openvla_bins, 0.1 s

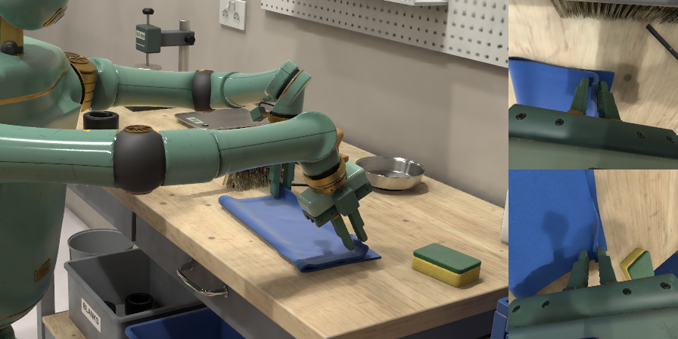R 168 115 1381, 39 79 47, 82 -53 22, 16. L 52 37 1626, -6 95 30, 90 -8 42, 16. Camera 1459, 5 -95 -31

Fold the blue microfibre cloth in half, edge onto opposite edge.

132 125 129 130 129 125 55 133 127 130 128 128 128 56
